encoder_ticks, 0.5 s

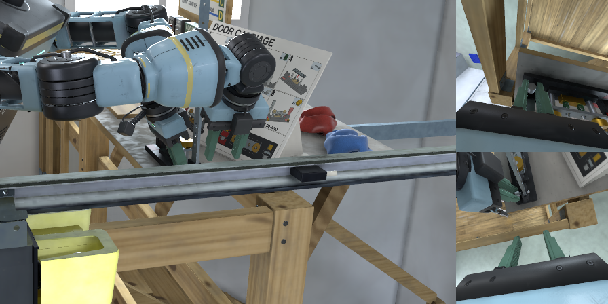R joints 125 32 -90 64 -63 96 -84, 594 -198 108, -18 33 -93, 88 48 0, 45. L joints 126 -10 -99 76 82 -92 115, 505 -100 38, 34 19 -92, -48 88 0, 17. Torso joints 408. Base. Camera 674 -1553 555, -5 95 -31, 99 8 8
3471,2412,1028,2773,1326,3136,1091,45,3486,1929,924,2916,2976,1002,3356,17,408,0,0,2048

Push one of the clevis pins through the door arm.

3469,2412,1027,2773,1326,3135,1091,45,3493,1930,912,2912,2986,1015,3351,0,408,0,0,2048
